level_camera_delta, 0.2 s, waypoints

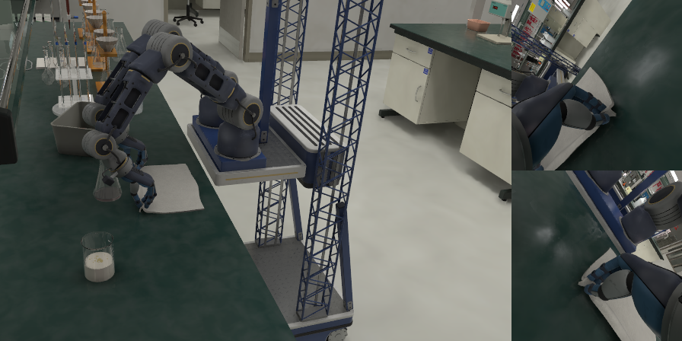R -337 769 1504, 2 100 0, 90 -2 43, 3, tips 11 31 105, 18 46 106, 3 48 105, -11 42 102. L -265 769 1263, 1 100 0, -94 1 -33, 4, tips 12 -31 105, 18 -46 106, 3 -49 106, -11 -42 102. Camera 1641, 3 45 89, 100 -7 0

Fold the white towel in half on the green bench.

R504491501500500500497t502504499i499497499m500499500r500498500 L505491501500500500496t501495499i500504499m501502499r500500499
